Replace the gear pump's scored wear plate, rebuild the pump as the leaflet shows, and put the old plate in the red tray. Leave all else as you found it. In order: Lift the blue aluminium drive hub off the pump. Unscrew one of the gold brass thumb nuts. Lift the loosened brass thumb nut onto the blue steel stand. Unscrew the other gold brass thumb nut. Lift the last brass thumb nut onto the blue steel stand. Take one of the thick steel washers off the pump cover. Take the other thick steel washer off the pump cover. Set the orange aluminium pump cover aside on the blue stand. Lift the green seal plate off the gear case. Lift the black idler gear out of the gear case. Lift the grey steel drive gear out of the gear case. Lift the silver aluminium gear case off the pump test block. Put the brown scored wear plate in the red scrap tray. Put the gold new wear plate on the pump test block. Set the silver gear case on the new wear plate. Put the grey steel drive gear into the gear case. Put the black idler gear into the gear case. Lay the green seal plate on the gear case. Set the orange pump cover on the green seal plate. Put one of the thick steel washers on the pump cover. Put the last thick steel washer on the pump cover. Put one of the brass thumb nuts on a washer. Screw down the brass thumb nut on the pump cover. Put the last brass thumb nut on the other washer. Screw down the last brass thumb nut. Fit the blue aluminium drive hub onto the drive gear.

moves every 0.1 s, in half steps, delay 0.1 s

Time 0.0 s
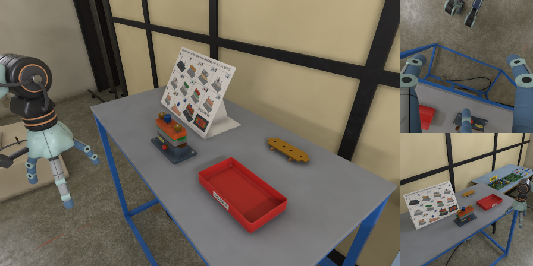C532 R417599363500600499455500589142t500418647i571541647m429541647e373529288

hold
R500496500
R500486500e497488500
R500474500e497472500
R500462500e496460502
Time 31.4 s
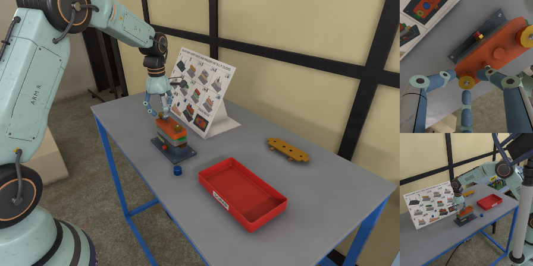C532 R459609463500600499441499419041t500471647i524514646m475514646e428509392

R500494500500600500500i503500501
R500492500500618500500i501500500
R500494500500620500500i499500500
R500498500500620500500
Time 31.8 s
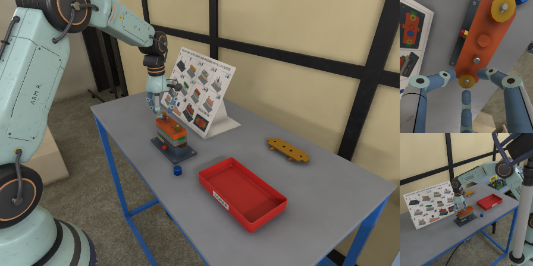C532 R459608463500600499403500476042t500471647i526514647m475514646e427508391

R500500500500620500500
R500500500500618500500
R500500500500620500500
R500500500500620500500
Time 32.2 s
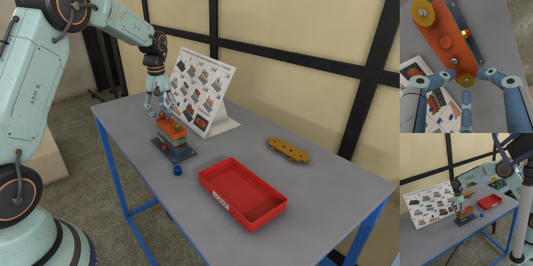C532 R459608463500600499420500561042t500471647i525514647m475514646e427508391

R500500500501620501500
R500500500501620501500
R500500500500622500500
R500500500500620500500
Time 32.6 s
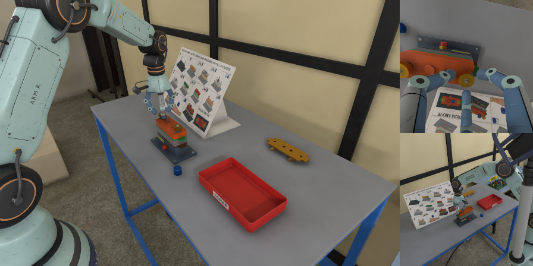C532 R459608463500600500499500600042t500471647i525514647m475514646e427508391

R500500500500618500500
R500500500500620500500
R500500500501620501500
R500500500501620501500
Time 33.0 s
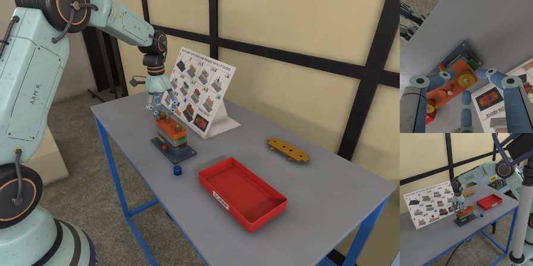C532 R459608463500600499577500564042t500471647i525514647m475514646e427508391

R500500500500620500500
R500500500500622500500
R500500500500620500500
R500500500500618500500
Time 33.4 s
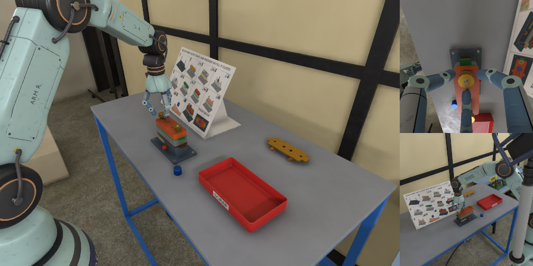C532 R459608463500600499598500479042t500471647i525514646m475514646e427508391

R500500500500620500500
R500502500500620500500
R500504500500620500500
R500506500500620500500
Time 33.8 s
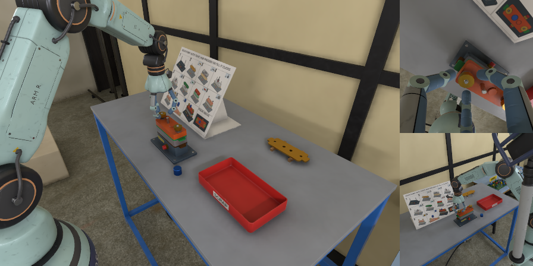C532 R459608463500600499555499416042t500471647i525514646m475514646e427509392

R500506500501612499500t500507500i495497500m505497500
R500504500501570499500t500513500i490494500m510494500
R500500500500526500500t500513500i490494500m510494500
R500500500t500502499i497499499m502499499
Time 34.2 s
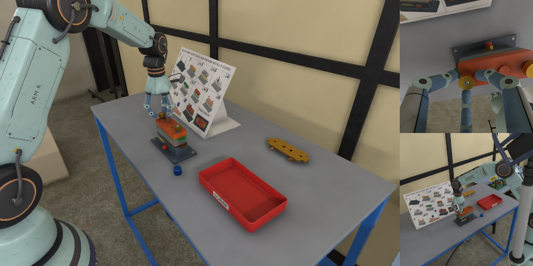C532 R459609463500600500482500402027t500479647i519511647m481511647e427509392

Rt500504497i494497497m506496497
Rt500509495i489494494m511493494
Rt500511495i487492493m513492493
hold
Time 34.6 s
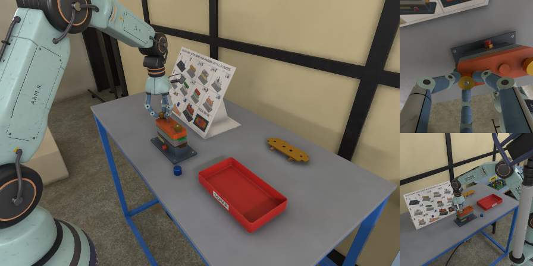C532 R459610463500600499482499402023t500481646i517510646m483510646e428509392

hold
R500498500500450500500
R500498500500400500500
R500498500500382500500
R500498500500380500500
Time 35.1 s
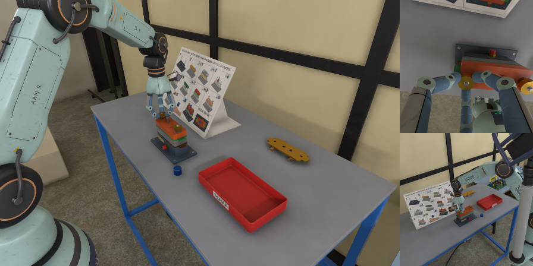C532 R459610463500600499539499408023t500481646i517510646m482510646e428509392

R500498500500380500500
R500498500500380500500
R500498500500380500500
R500498500500378500500
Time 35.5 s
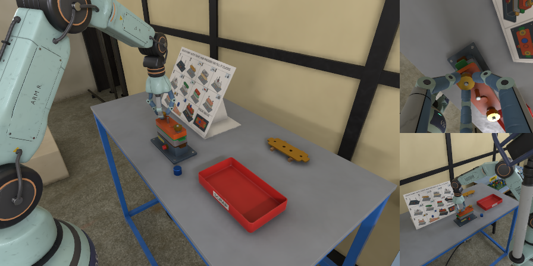C532 R459610463500600499596500473023t500481646i517510646m482510646e427509392

R500498500500380500500
R501498499500382500500
R501498499500380500500
R500498500500380500500
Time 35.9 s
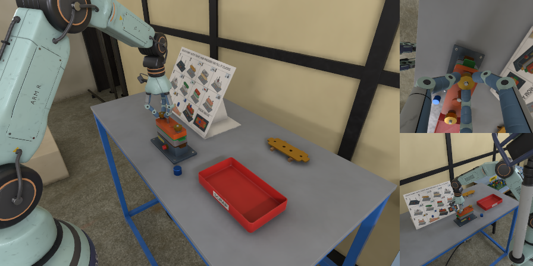C532 R459610463500600500581500558023t500481646i517510646m482510646e427509392

R500498500500380500500
R500498500499378499500
R501498501499380499500
R501498501500380500500
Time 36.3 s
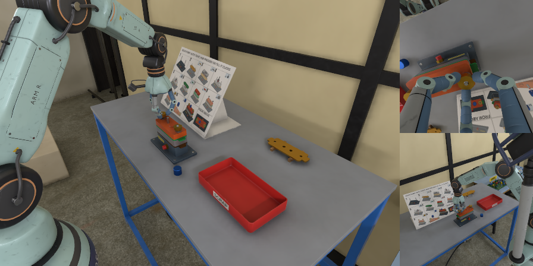C532 R459609463500600499505501600023t500481646i517510646m482510646e427509392

R503498500500378500500i489492494
R503498500500380500500
R501498501500380500500
R501498501500380500500
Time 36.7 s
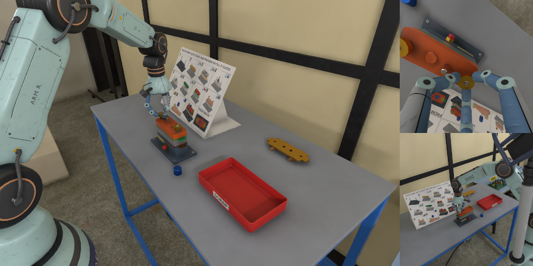C532 R459609463500600499433500574023t500481646i518510646m483510646e427509392

R501498501501380499500
R501498501501380499500
R500498500500382500500
R501498501500380500500
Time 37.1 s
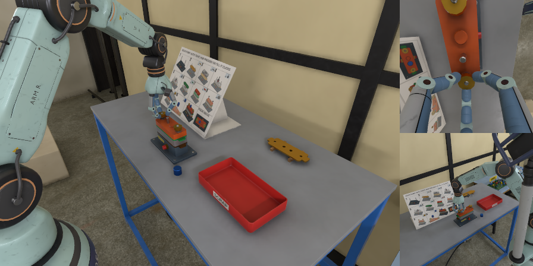C532 R459609463500600500402500483023t500481646i518510646m483510646e427509392

R501498501500380500500
R500498500500388500500t500507497i491494496m509494496
R500498500500428500500t500502499i497498499m503498499
Rt500499500i501500500m499501500
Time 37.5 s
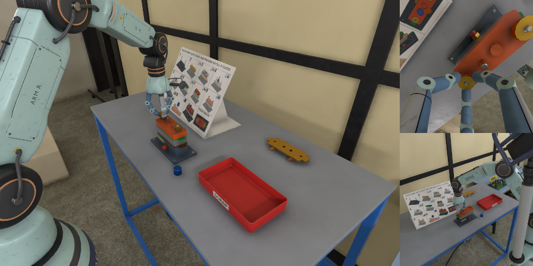C532 R459609463500600499440499420024t500481646i518510646m482510646e428509392

Rt500497500i503501500m498502500
Rt500496500i504502500m497502500
hold
Rt500497500
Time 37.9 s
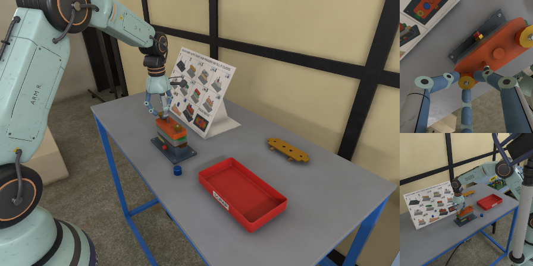C532 R459609463500600499441499419032t500477646i521512646m479512646e428509392

Rt500497500m498501500
Ri501501500
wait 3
R500498500500548500500
R500496500500598500500
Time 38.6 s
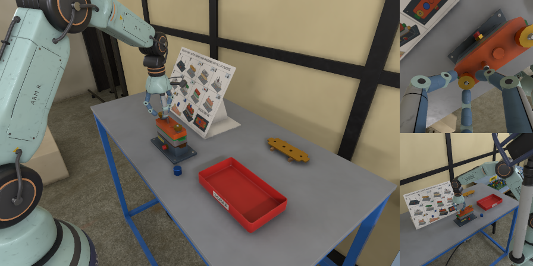C532 R459609463500600499441499419036t500474646i523513646m477513646e428509392

R500494500500618500500
R500496500500620500500
R499498501500620500500
R499500501500620500500
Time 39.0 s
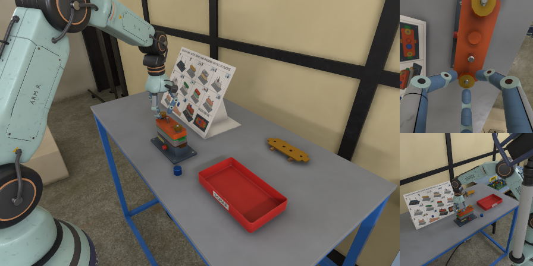C532 R459608463500600500401500486036t500474646i523513646m477513646e427508391

R500500500500620500500
R501500499500620500500
R500500500500620500500
R500500500500620500500
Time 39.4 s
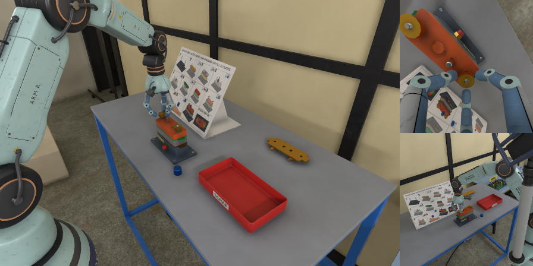C532 R459608463500600500436501577036t500474646i523513646m477513646e427508391

R500500500501620501500
R500500500501620501500
R500500500500620500500
R500500500500620500500
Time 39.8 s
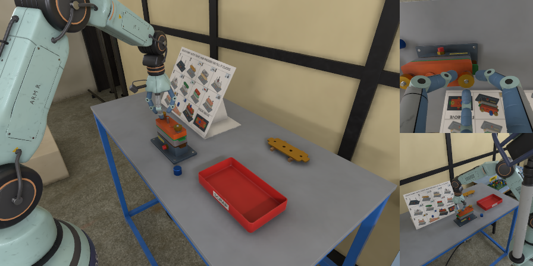C532 R459608463500600500520500598036t500474646i523513646m477513646e427508391

R500500500500620500500
R500500500501620501500
R500500500501618501500
R500500500500620500500
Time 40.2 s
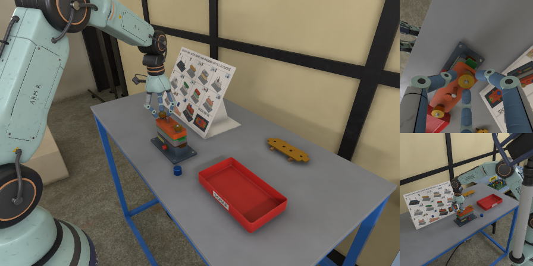C532 R459608463500600500589500545036t500474646i523513646m477513646e427508391

R500500500500620500500
R500500500500618500500
R500500500500622500500
R500500500500622500500
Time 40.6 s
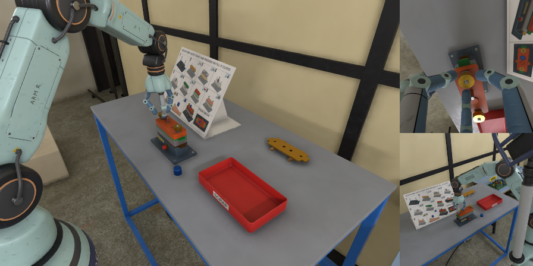C532 R459608463500600499591500458036t500474646i523513646m477513646e427508392

R500500500500620500500
R500502500500618500500
R500504500501618499500
R500506500501612499500t500505500i495497500m505497500
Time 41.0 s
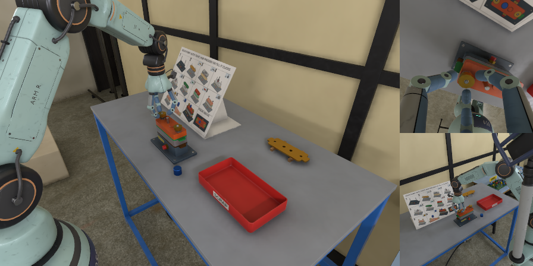C532 R459609463500600499524499403036t500474646i523513646m477513646e427508392

R500504500500570500500t500511500i490494500m510494500
Rt500504500i497498500m503498500
R500500500500504500500t500503499i495497498m505497498
Rt500506496i491495494m510494494
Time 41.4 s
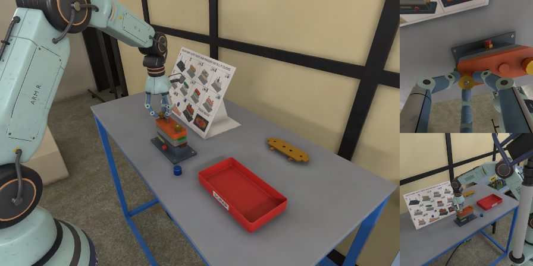C532 R459609463500600499482499402025t500480647i518510647m482511647e427509392

Rt500506497i492495495m509495495
Ri493496496
Ri493496497
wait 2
R501498501500450500500
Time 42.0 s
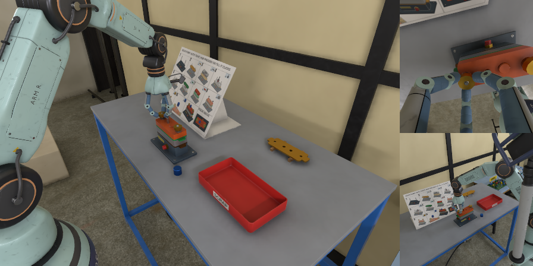C532 R459609463500600499482499402024t500480646i517510646m482510646e427509392

R501498501500400500500
R500498500500380500500
R500498500500380500500t500506497i491494496m511495495
R500498500500380500500t500508497i490493495m512494494
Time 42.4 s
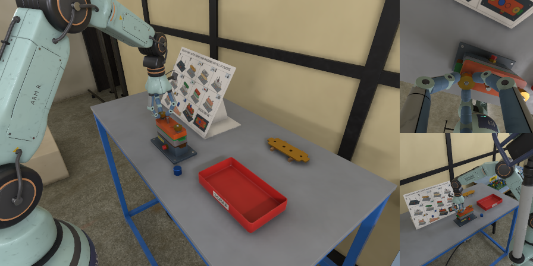C532 R459609463500600499559500419024t500480646i517510646m482510646e427509392

R500498500500382500500m513494494
R500498500500380500500
R501498501500378500500
R501498501500380500500t500508496m513495494
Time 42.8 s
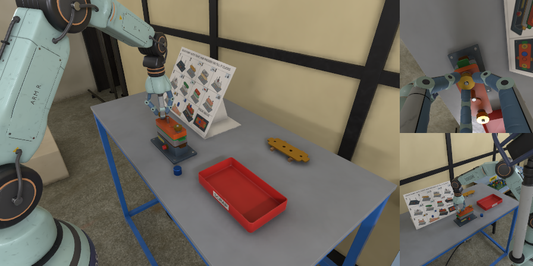C532 R459609463500600499600500496023t500480646i517510646m482509646e427509392

R500498500500380500500i490493495
R500498500500380500500
R500498500500380500500
R500498500500380500500
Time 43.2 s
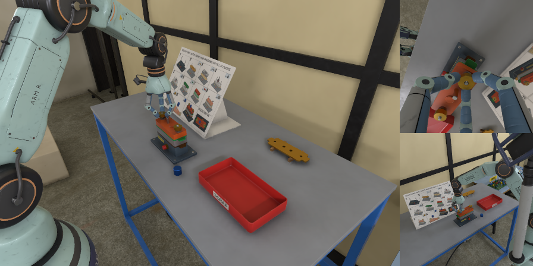C532 R459609463500600500566500575023t500480645i517510646m482509646e427509392

R500498500499378499500
R500498500499380499500
R500498500500380500500
R500498500500380500500
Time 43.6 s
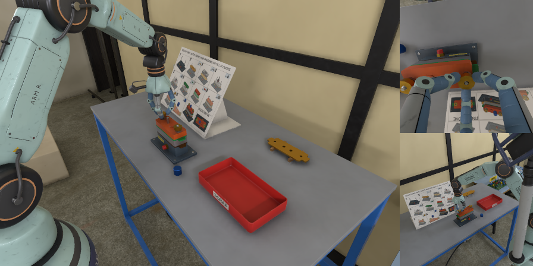C532 R459609463500600500483500599023t500480645i517510646m483509646e427509392

R500498500500378500500
R500498500500380500500
R500498500500380500500
R500498500501380499500
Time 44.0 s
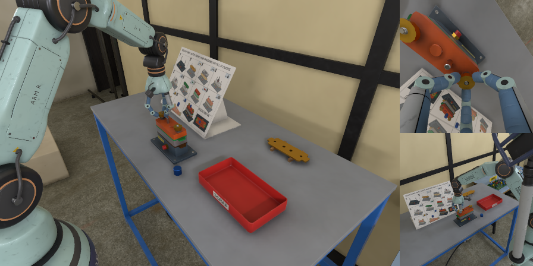C532 R459609463500600500418500557023t500480645i517510646m483510646e427509392

R500498500501378499500
R500498500499380499500
R500498500499380499500
R500498500500380500500
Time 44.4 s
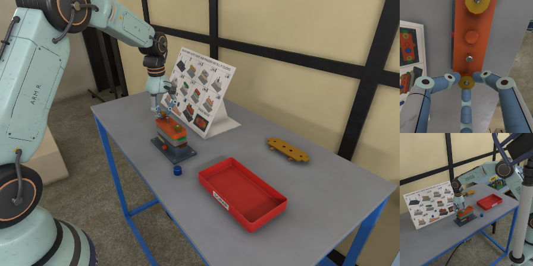C532 R459609463500600499408500460023t500480645i517510646m483510646e427509392

R500498500500390500500t500506498i492494496m509496496
R500498500500430500500t500502499i497498499m503499499
R500498500500474500500t500499500i501501500m499501500
Rt500497500i503502500m497502500
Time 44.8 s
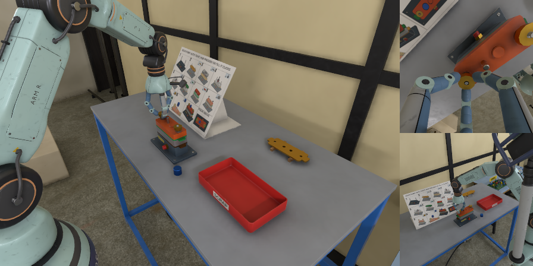C532 R459609463500600499441499419025t500479646i518511646m482510646e427509392

Rt500497500
hold
Rt500498500i503501500m498501500
Rt500498500m498501500
Rt500498501
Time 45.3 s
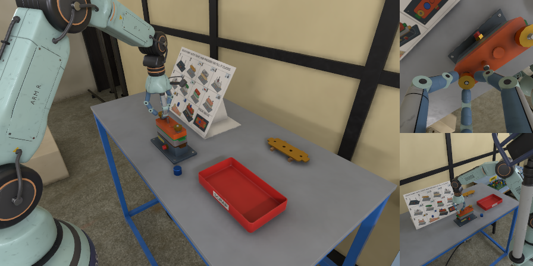C532 R459609463500600499441499419034t500475646i522513646m478512646e427509392

Rt500498501m498501501
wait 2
R500498500500550500500
R500496500500600500500i501501501
R500496500500618500500
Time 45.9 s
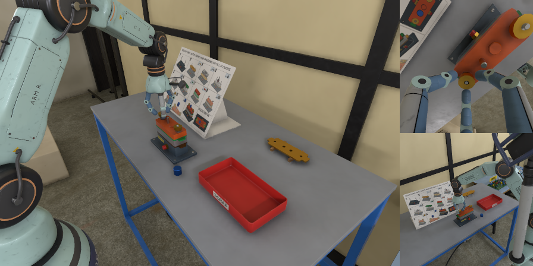C532 R459609463500600499416499446036t500474646i522513646m477513647e427508391

R500498500500618500500
R500498500500620500500
R500500500500620500500
R500500500500620500500
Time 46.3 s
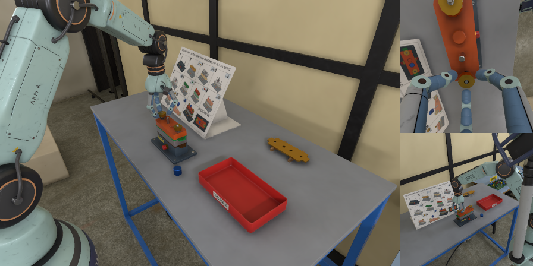C532 R459608463500600500405500531037t500474647i523514647m477513647e427508391

R500500500500620500500
R500500500500620500500
R500500500500620500500
R500500500500618500500
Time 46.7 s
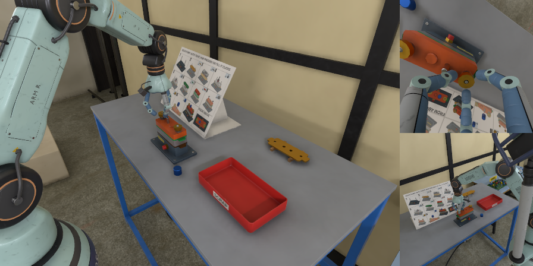C532 R459608463500600499465501594037t500474647i523514647m477513647e427508391

R501500501501620501500
R501500501501622501500
R500500500500622500500
R499500499500618500500
